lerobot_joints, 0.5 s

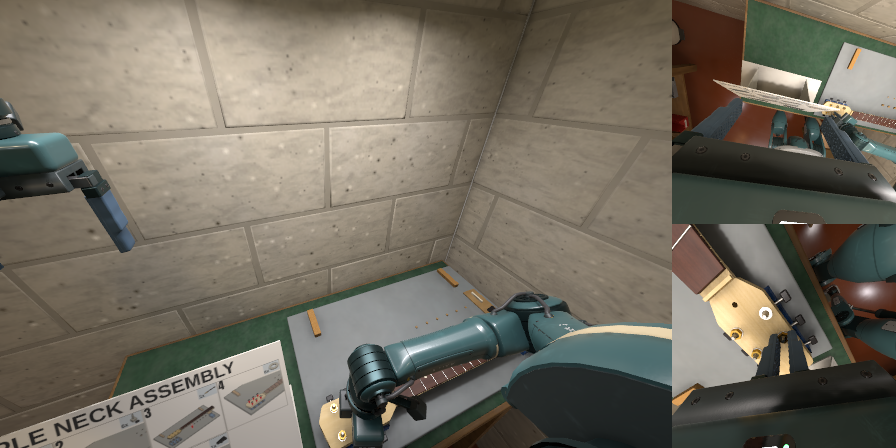R joints 41 47 -85 130 -136 86 14, 251 -142 67, 0 2 -100, -93 37 1, 12. L joints 122 42 -92 99 117 -106 60, 414 184 488, 0 0 -100, 0 -100 0, 110. Torso joints 483. Base. Head -22 32. Camera 113 -33 650, 79 -32 -53, -37 -93 0
{"right_j1.pos": 40.6, "right_j2.pos": 46.9, "right_j3.pos": -85.2, "right_j4.pos": 129.8, "right_j5.pos": -135.8, "right_j6.pos": 85.7, "right_j7.pos": 14.1, "right_grip.pos": 11, "left_j1.pos": 122.5, "left_j2.pos": 42.3, "left_j3.pos": -91.5, "left_j4.pos": 98.6, "left_j5.pos": 117.5, "left_j6.pos": -105.9, "left_j7.pos": 59.9, "left_grip.pos": 100, "t1.pos": 483.5, "forward.pos": 0.0, "left.pos": 0.0, "turn_left.pos": 0.0, "pan.pos": -22.0, "tilt.pos": 32.1}

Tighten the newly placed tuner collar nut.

{"right_j1.pos": 27.8, "right_j2.pos": 45.0, "right_j3.pos": -71.6, "right_j4.pos": 130.1, "right_j5.pos": -140.2, "right_j6.pos": 92.1, "right_j7.pos": 70.4, "right_grip.pos": 7, "left_j1.pos": 122.4, "left_j2.pos": 42.4, "left_j3.pos": -91.6, "left_j4.pos": 98.8, "left_j5.pos": 117.4, "left_j6.pos": -105.9, "left_j7.pos": 60.0, "left_grip.pos": 100, "t1.pos": 483.7, "forward.pos": -0.1, "left.pos": 0.1, "turn_left.pos": 0.0, "pan.pos": -22.0, "tilt.pos": 32.1}
